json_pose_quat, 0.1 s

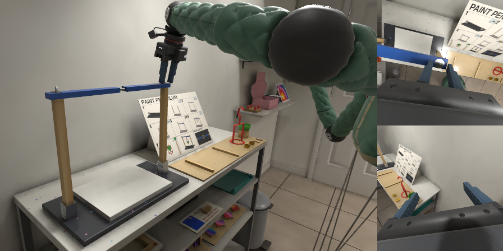R 573 -517 408, 84 43 -34, 54 -76 36, 110. L 825 377 376, 22 -4 -98, -20 -98 0, 34. Base. Camera 379 1115 465, 41 -87 -28, -90 -44 6
{"right": {"position": [0.573, -0.517, 0.408], "rotation": [0.024, -0.743, -0.345, -0.574], "gripper": 0.110}, "left": {"position": [0.825, 0.377, 0.376], "rotation": [0.010, 0.989, -0.099, 0.111], "gripper": 0.034}, "base": [0.000, 0.000, 0.000]}

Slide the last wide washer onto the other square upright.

{"right": {"rotation": [0.023, -0.742, -0.345, -0.574]}, "left": {"position": [0.825, 0.379, 0.381], "rotation": [0.011, 0.989, -0.099, 0.112]}}
